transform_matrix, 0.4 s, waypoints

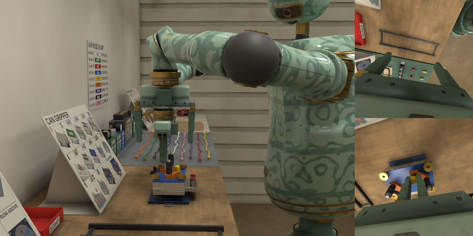R 460 -35 117, 0 0 -100, 4 -100 0, 15. L 423 254 233, 1 1 -100, -100 -3 -1, 108. Base. Camera 324 1140 384, 8 -99 -12, -100 -8 0
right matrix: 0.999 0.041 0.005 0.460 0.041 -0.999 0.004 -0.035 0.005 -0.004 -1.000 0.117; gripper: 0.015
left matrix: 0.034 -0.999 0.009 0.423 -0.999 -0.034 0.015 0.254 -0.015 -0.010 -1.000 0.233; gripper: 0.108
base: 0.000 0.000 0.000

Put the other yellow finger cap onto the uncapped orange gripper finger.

right matrix: 0.999 0.042 0.006 0.461 0.041 -0.999 0.006 -0.035 0.007 -0.005 -1.000 0.113; gripper: 0.000
left matrix: 0.034 -0.999 0.010 0.423 -0.999 -0.034 0.015 0.254 -0.014 -0.010 -1.000 0.233
